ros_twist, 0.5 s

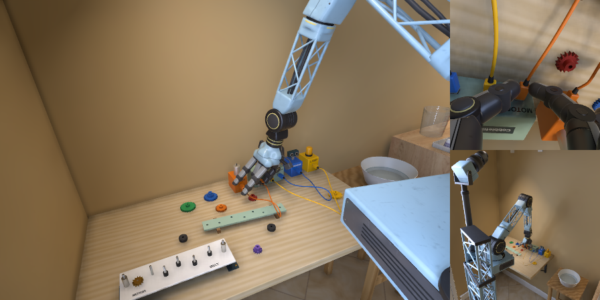R 651 261 47, 17 20 -97, -43 90 10, 10, tips 0 -18 175, 30 115 165, 0 15 177, -30 114 166. Camera -198 491 610, 90 -9 -43, -14 -99 -7

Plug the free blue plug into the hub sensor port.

twist: {linear: {x: 0.019, y: 0.004, z: -0.001}, angular: {x: 0.00, y: 0.00, z: 0.00}}
gripper: {position: 0.000}
thumb: {thumb_x: 0.000, thumb_y: 0.000, thumb_z: 0.000}
index: {index_x: 0.000, index_y: -0.020, index_z: 0.013}
middle: {middle_x: 0.000, middle_y: 0.000, middle_z: 0.000}
ring: {ring_x: 0.000, ring_y: -0.011, ring_z: 0.006}
